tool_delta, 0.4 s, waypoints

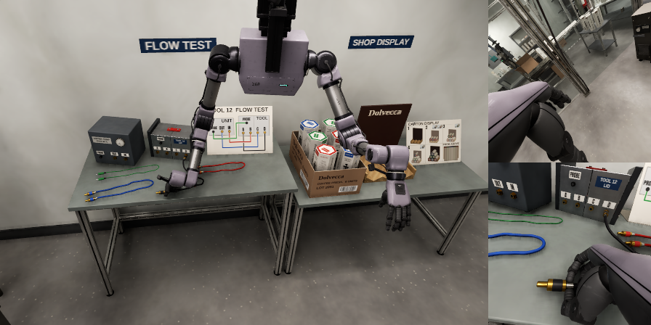R -387 1193 1347, -44 90 -7, 6 11 99, 1, tips 15 34 109, 22 57 110, 5 44 74, -11 40 66, -27 37 59. L 543 842 857, 0 100 0, 3 0 100, 96, tips 15 12 123, 26 -105 124, 5 -106 125, -16 -106 122, -40 -102 103. Base. Camera 1191, 2 59 81, 100 -3 0

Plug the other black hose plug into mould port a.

R507499487500500501499t501506497i499491497m500500495r500500496l500501497 L500500500 B500500500
